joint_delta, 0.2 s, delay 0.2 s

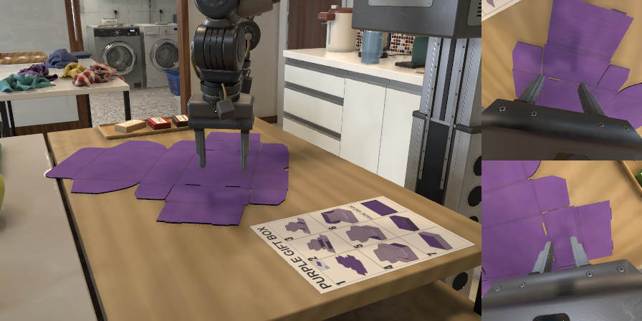R joints 97 6 -125 96 -60 -5 29, 528 -111 67, 15 -9 -99, -50 -86 0, 34. L joints 85 7 -109 44 -71 19 9, 644 159 68, -7 -13 -99, 87 -50 0, 66. Torso joints 834. Base. Camera 939 903 351, -38 -86 -33, -91 41 0

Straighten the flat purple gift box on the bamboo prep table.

R435496510459498456468500 L459485481459536500484500 T495 B500500500
